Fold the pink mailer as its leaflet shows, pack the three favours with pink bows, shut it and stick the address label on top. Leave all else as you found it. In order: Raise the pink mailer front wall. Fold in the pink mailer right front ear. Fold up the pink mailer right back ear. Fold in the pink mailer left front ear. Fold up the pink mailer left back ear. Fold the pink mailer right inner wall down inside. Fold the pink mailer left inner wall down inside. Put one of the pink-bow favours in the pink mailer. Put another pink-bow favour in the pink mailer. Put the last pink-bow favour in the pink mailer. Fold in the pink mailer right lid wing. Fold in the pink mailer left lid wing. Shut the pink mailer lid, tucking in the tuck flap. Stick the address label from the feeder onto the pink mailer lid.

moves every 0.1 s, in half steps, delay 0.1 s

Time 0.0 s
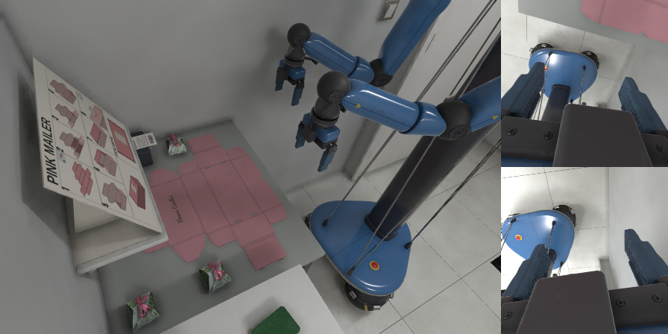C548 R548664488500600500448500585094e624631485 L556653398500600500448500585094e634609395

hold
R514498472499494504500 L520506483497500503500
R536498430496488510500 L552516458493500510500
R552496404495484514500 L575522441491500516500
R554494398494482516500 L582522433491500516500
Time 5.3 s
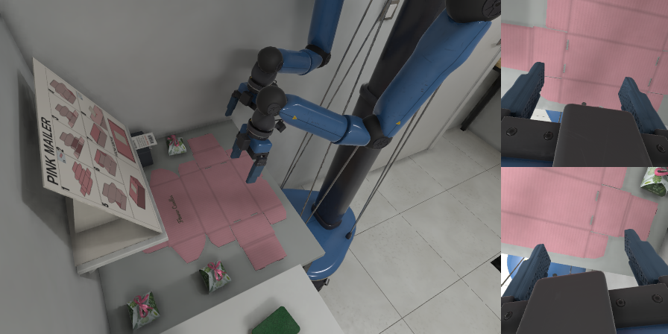C548 R504666445466593483424484563094e573633513 L507666395475596488455500589094e598632407

R500546500e501540501 L500546500e503542500
R501544499e501540501 L501544499e503540500
R500534500e499540499 L500534500e499540499
R500518500e497530497 L500518500e497530500
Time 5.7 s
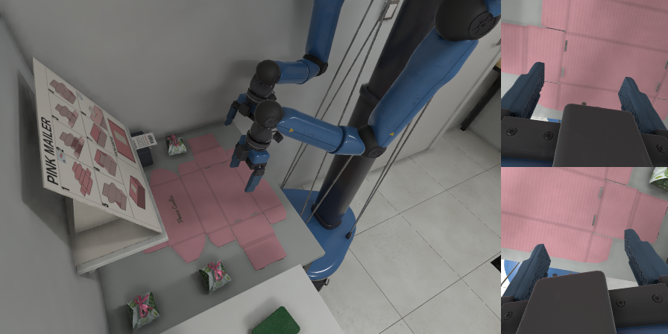C548 R504676445466593483424484563094e573642513 L507677395475596488455500589094e598641407

hold
R500498500 L500498500
hold
hold
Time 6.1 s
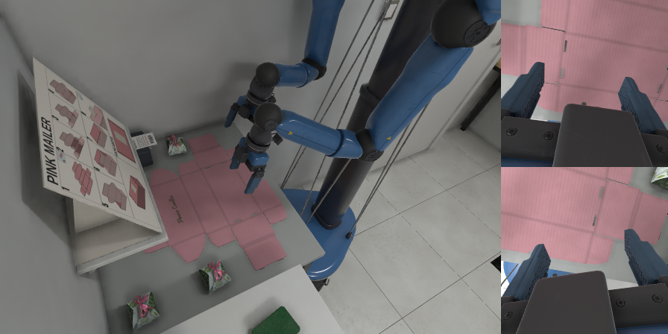C548 R504677444466593483424484563094e573646513 L507678395475596488455500589094e598645407

R510522498508482497500 L490540502505500491500
R517544496514462494500 L478580504509500484500
R517552493515456492500 L472590504509500481500
R517552493515456492500 L475590504509500481500
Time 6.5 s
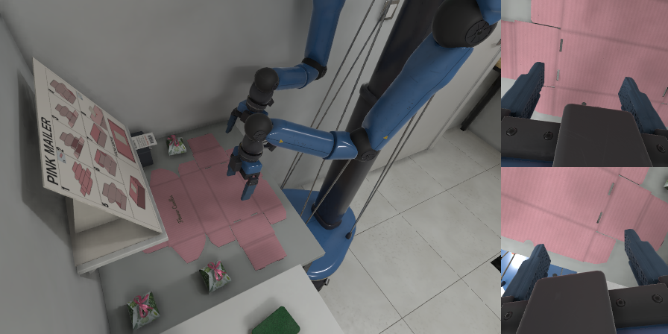C548 R506683444472595484413483547094e573646512 L504689395483598492455500589094e594644406

R518550495515456492500 L475590504510500480500
R520548496515456492500 L476586503510500482500
R521548495515456492500 L485572502508500488500
R519548493515456492500 L493560502504500493500
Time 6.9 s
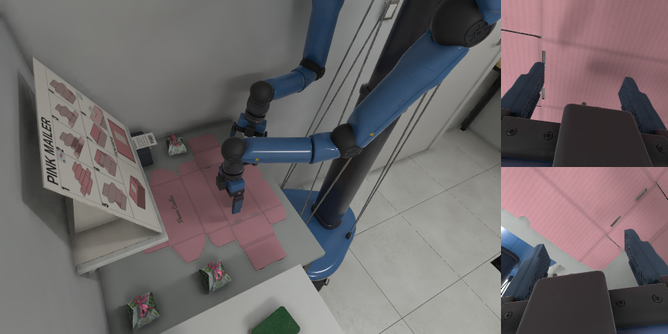C548 R510695443483598488402485513094e571646511 L499709396498600499455500589094e580640404

R518548495517456493500 L499546501
R520548496517456493500 L501536501
R521548495515456492500 L506532503
R518544495514460494500 L509528502
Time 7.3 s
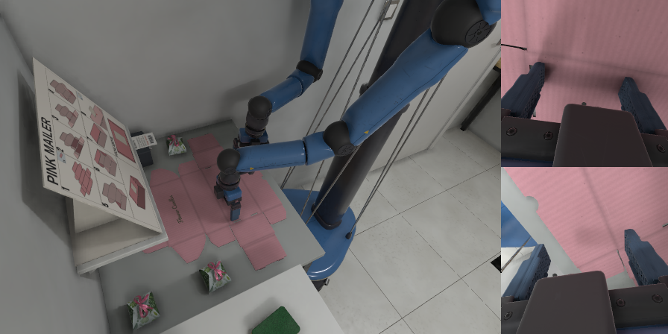C548 R514706441491600496403491477094e568646508 L498718396500600500455500589094e575637404

R508526497508476497500 L511532502
R500510497503492497500
hold
hold
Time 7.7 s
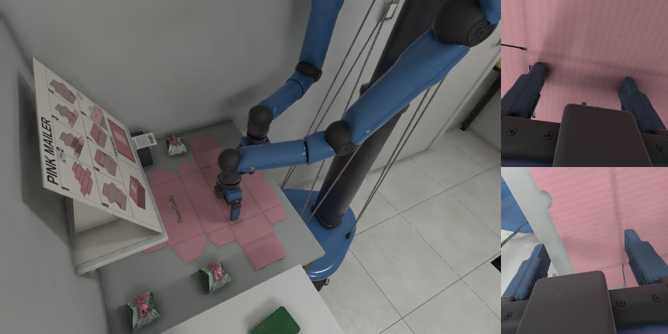C548 R517711441494600500408495462094e567646505 L498718396499600500455500589094e574637404

hold
hold
R494500497
R491500498
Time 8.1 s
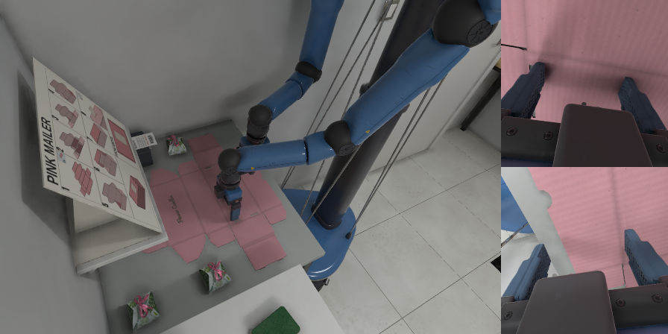C548 R517711441494600500408495462094e566646505 L498718396499600500455500589094e574637404

hold
hold
hold
R494520495
R491538492
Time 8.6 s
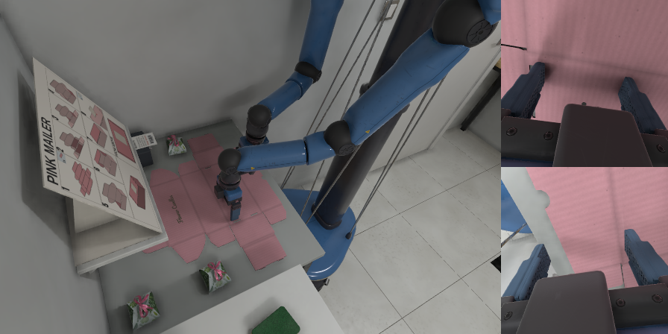C548 R516710441494600500407495462094e566646505 L498718396499600500455500589094e574637404

R490540493
R491532495
R487518494
R481508491
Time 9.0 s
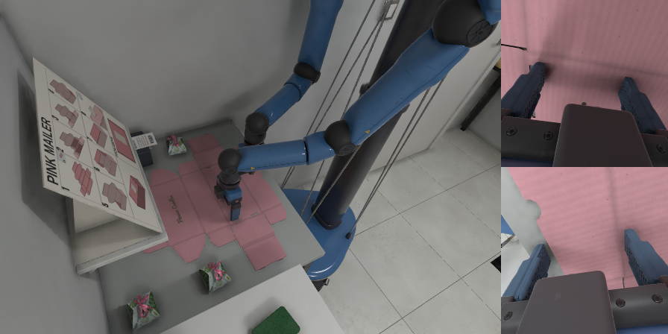C548 R515718440495600501408495462094e565646503 L498718396499600500455500589094e574637404

R477506490500500503500
R481506491
R485502492496500504500
R485500492492500503500
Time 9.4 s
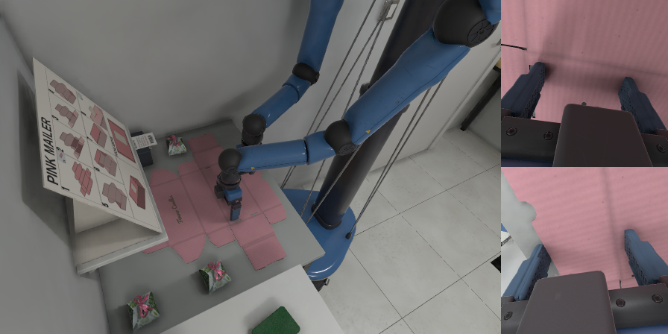C548 R514718439496600502408497462094e563646501 L498718396499600499454500589094e574637404

R485498492484502499500
R485494492477502496500
R485492492470502494500
R487490491467502495500
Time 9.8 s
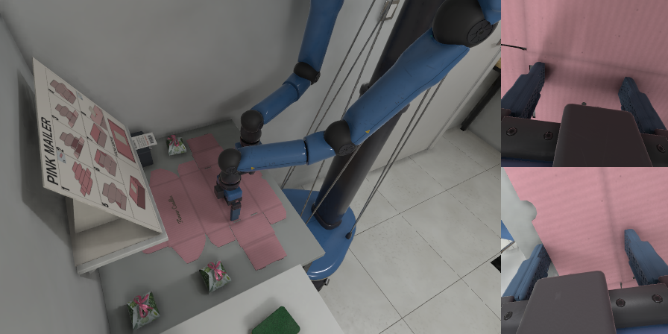C548 R514718439500600492408497462094e565647503 L498718396499600500454500589094e574637404

R487488491466498493500
R487486488467494495500
R488482484476486497500
R488480481485478502500
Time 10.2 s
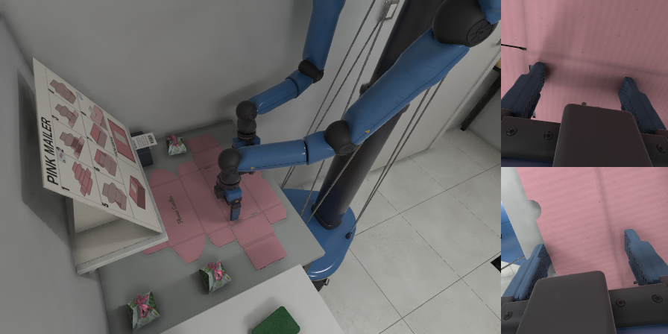C548 R513716439507595468408493461094e569646507 L498718396499600499454500589094e574637404

R486476482489480509500
R492472490489488515500
R490466496488500519500
R487468499490508520500
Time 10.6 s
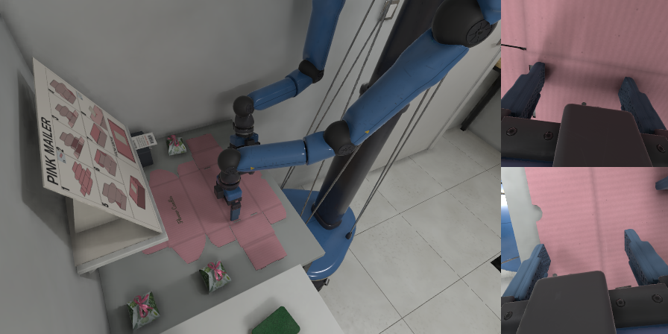C548 R511710436506592460415484450094e570646508 L498718396499600500454500589094e575637404

R489482498494508513500
R494496497
hold
hold
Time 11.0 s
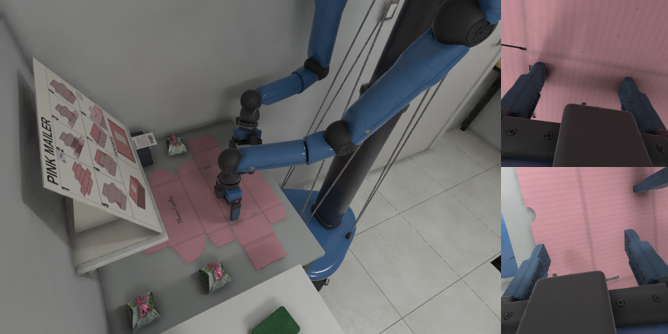C548 R510705436495589455415473455094e575646511 L498718396499600500454500589094e574637404

hold
hold
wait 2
R503510503517506499500 L511534502
R509518508535512497500 L511536502
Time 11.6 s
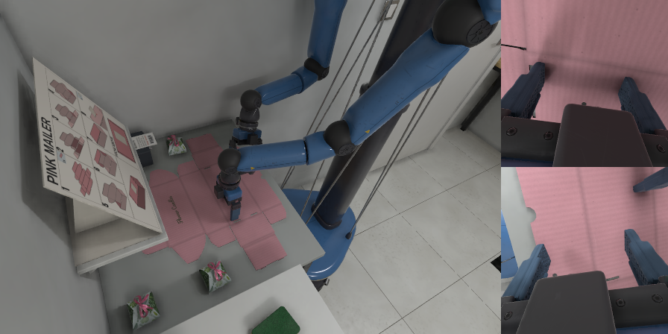C548 R510706436495590457415474455094e575646511 L498718396499600500454500589094e574637404

R510522509541514496500 L511538502
R509522511541514496500
R508522510540512498500
R506522508537512498500
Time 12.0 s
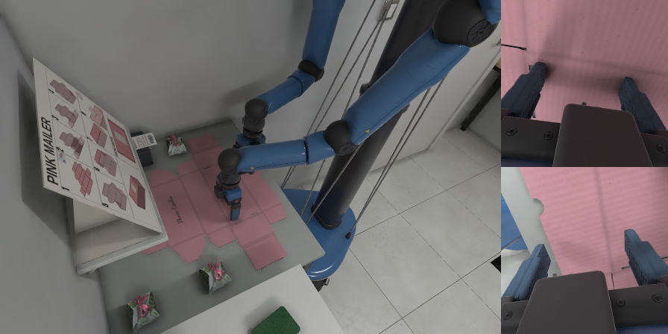C548 R514710439494599487410488458094e569646508 L498718396499600500454500589094e574637404

R503528506521508497500
R499534501507502498500
R496534499
R493530496
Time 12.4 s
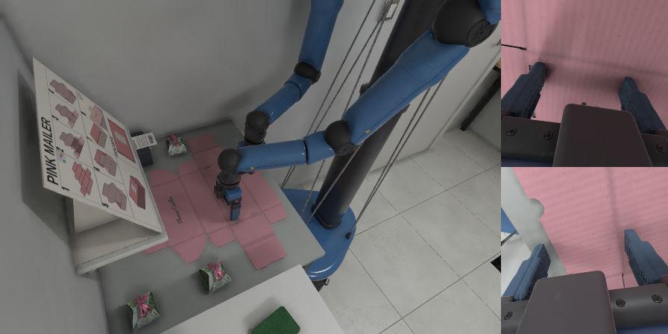C548 R515716440494600501408495462094e565646503 L498718396499600500454500589094e574637404

R485518492
R480512490
R475508489
R477508490
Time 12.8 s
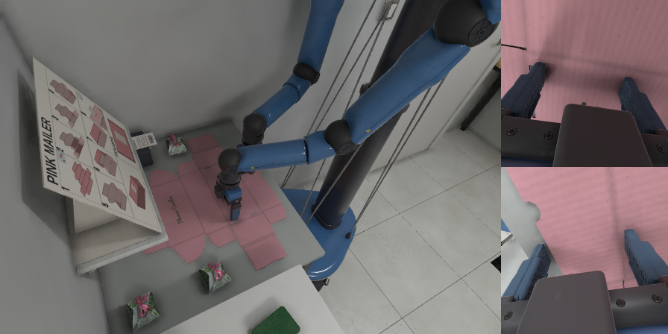C548 R514718439496600501408497461094e563646501 L498718396499600499454500589094e574637404

R483504492494502503500
R485502492
R485502492494500503500
hold
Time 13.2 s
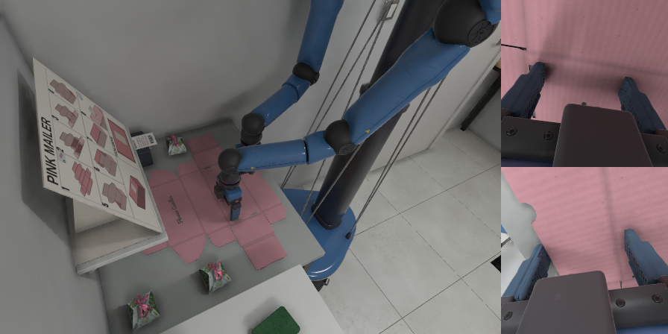C548 R513718439497600499408497461094e563646501 L498718396499600499454500589094e574637404

hold
R485500492493502502500
R485498492487502499500
R485498492486502498500
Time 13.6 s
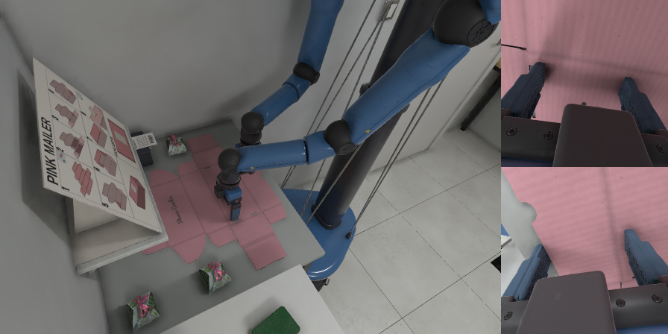C548 R513718439498600496408497461094e564646501 L498718396499600499454500589094e574637404

R485496492486500498500
R485494492479502497500
R485492492470502494500
R485490489466498493500
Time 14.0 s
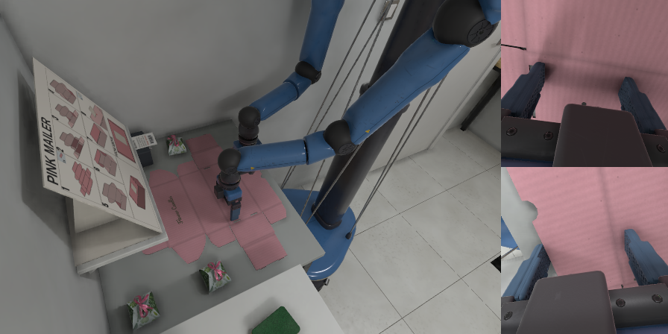C548 R513717439503599483408496462094e566647504 L498718396499600500454500589094e574637404

R485488489467496495500
R485492489480498498500
hold
hold
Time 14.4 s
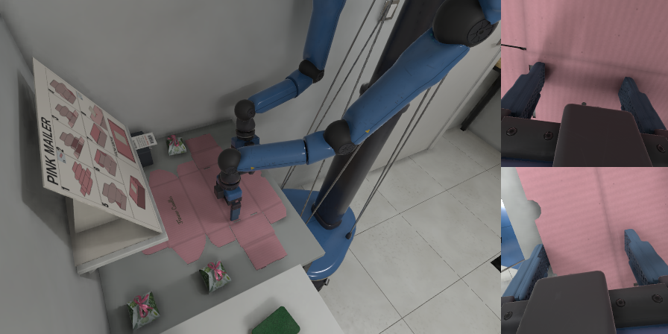C548 R513716439508594466408493460094e569646507 L498718396499600499454500589094e574637404

R488490486493488502500
R488482481489478503500
R486474482488482508500
R484468485487490515500
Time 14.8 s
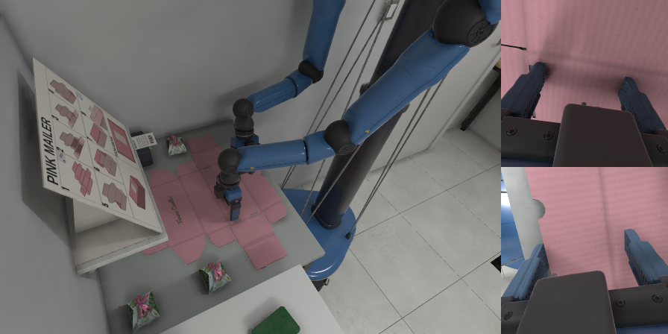C548 R513714437510593463413490451094e569646506 L498718396499600499454500589094e574637404

R478464488487500521500 L513538504
R475464489487508523500
R480476490491508516500
R484490491
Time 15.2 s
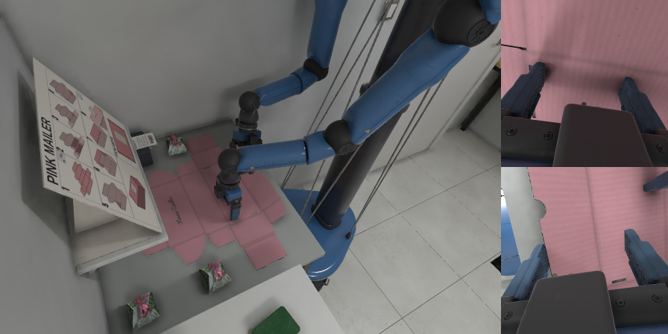C548 R511707437498590456415475453094e574646510 L498718396499600499453500588094e574637404

hold
hold
R480486490503506511500
R472476486510512522500
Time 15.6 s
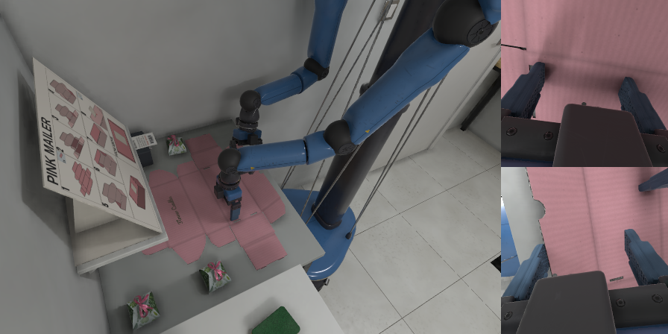C548 R511706437496590457415474454094e575646511 L498718396499600499453500588094e574637404

R468478485515512522500
R464486481519510515500
R459490477526510504500
R453494474530510497500
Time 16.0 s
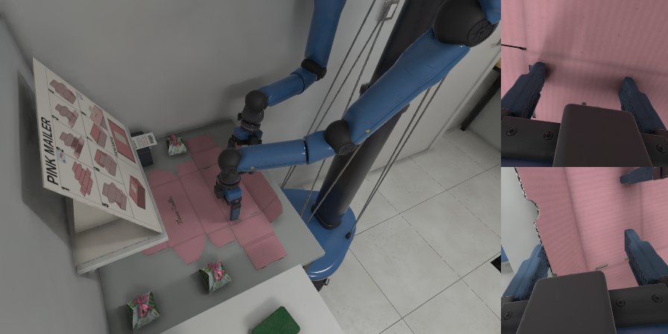C548 R506702435483594471415471456094e572646510 L498718396499600499453500588094e574637404

R446496470529506491500
R442498469528502487500
R440502468521502486500
R440510468514502488500
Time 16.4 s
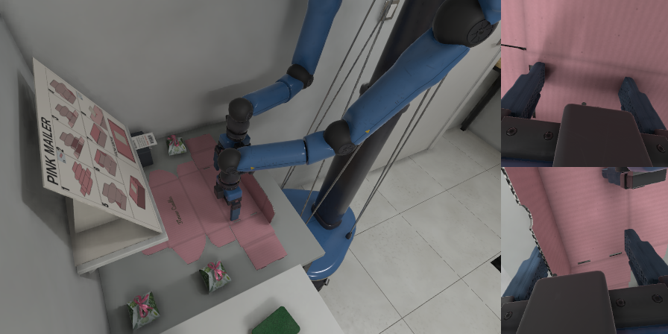C548 R496701429490599493412488454094e557646494 L498718396499600499453500588094e574637404

R443520470507500493500
R449526473501500496500
R458532478
R464538481
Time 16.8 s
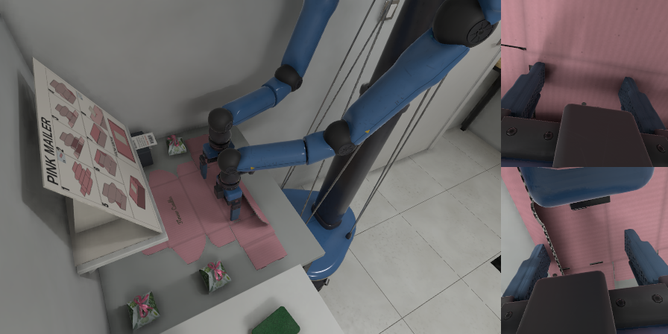C548 R486705424496600498412496453094e544641482 L498718396499600499453500588094e574637404

R470540486
R471544487
R473540489
L513538504503502494500
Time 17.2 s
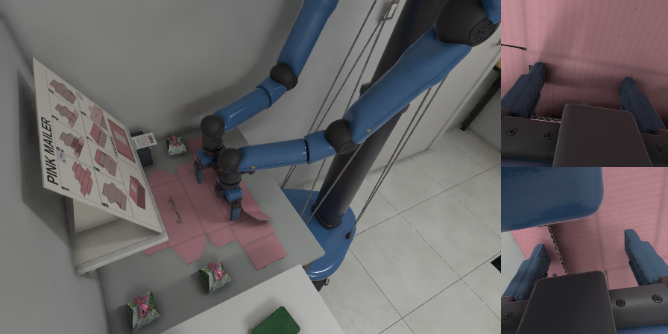C548 R483709422500600500412500453094e538638477 L498718396497600499454500589094e574637404

hold
hold
hold
R483522492
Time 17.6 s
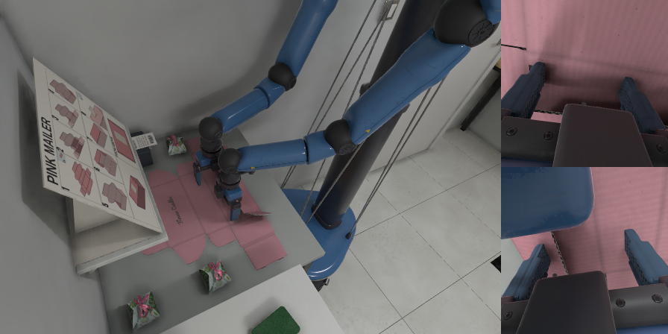C548 R482711422500600500412500453094e537637476 L498718396498600499454500589094e574637404

hold
hold
hold
hold
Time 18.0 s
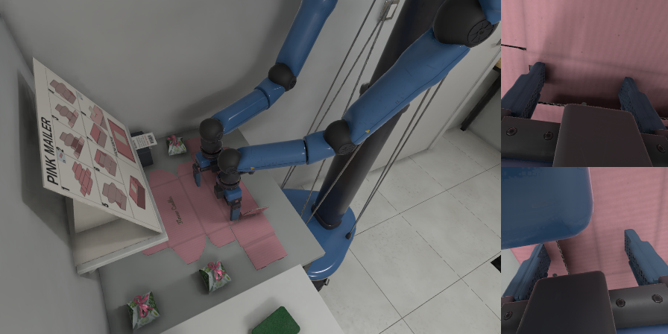C548 R482712421498600499412498453094e538638476 L498718396499600499454500589094e574637404

hold
hold
hold
hold
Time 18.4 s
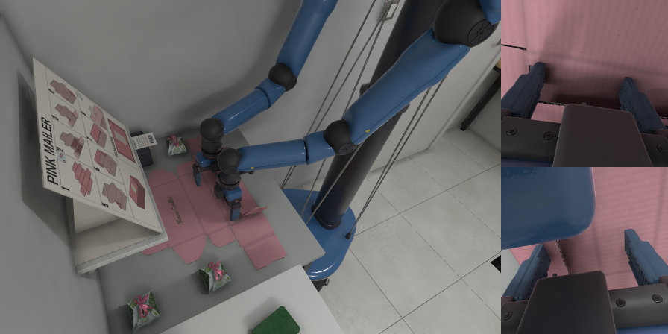C548 R482712421498600498411497454094e538638477 L498718396499600499454500589094e574637404

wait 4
R488510495499500504500
hold
hold
hold
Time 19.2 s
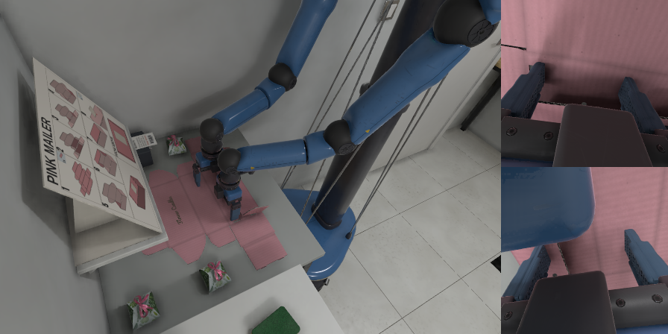C548 R481712421498600499411497454094e538638476 L498718396499600499454500589094e574637404

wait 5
R497494500
R504478504
R512472508
R519470512
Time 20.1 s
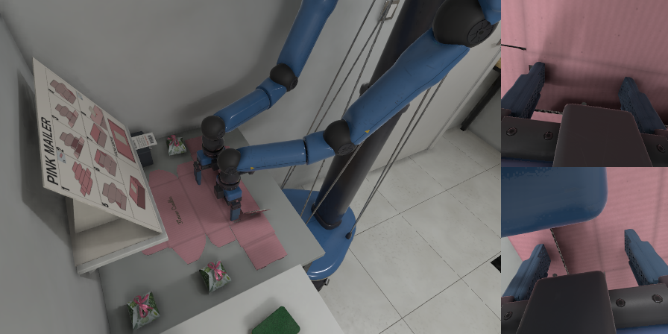C548 R482709422497600498412496454094e540639478 L498718396499600500454500589094e574637404

R526474513
R529478515
R532484518
R535490518
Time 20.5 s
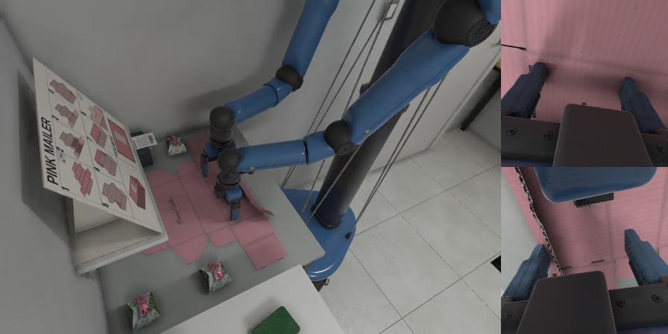C548 R489703425495600498412495454094e546642484 L498718396499600500454500589094e574637404

R536496519
R538496521
R536482519
R531468517500502497500
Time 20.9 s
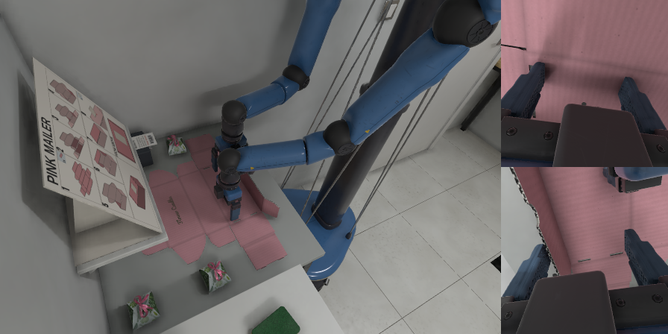C548 R498700430495600498412495454094e553645490 L498718396499600500454500589094e574637404

R521468522499518499500
R514476526499536499500
R507488528497548497500
R504498531497556497500
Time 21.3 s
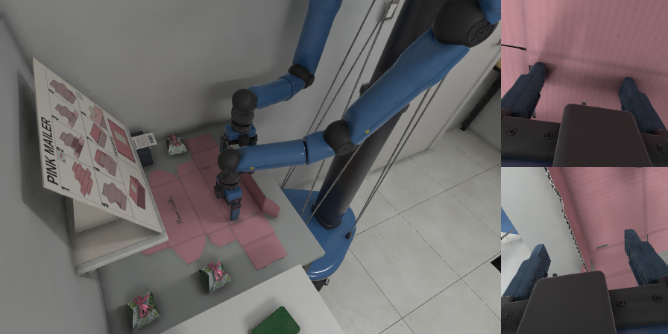C548 R504693435495600497406494467094e558646496 L498718396499600500454500589094e574637404

R503504532497560497500
R503504532497562497500
R503504532497562497500
R503502532496562499500
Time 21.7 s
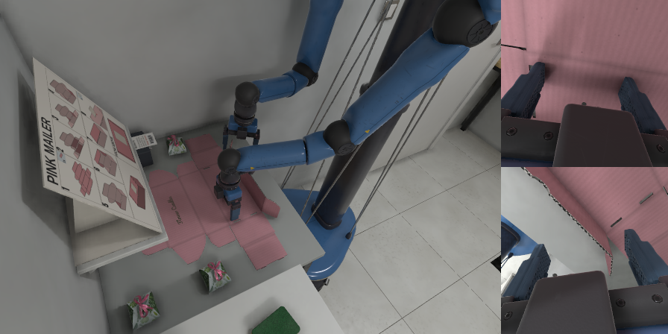C548 R506692443495600496401495512094e563646501 L498718396499600500454500589094e574637404

R503502532496562499500
R503504532497560497500
R503504532497560497500
R503506530497560500500
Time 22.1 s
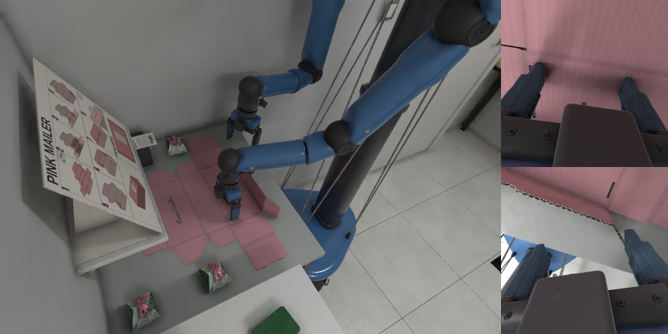C548 R508692451494600495417497556094e568646506 L498718396499600500454500589094e574637404

R501518525497552500500
R498534520499542499500
R495554509499526499500
R490570499499512499500
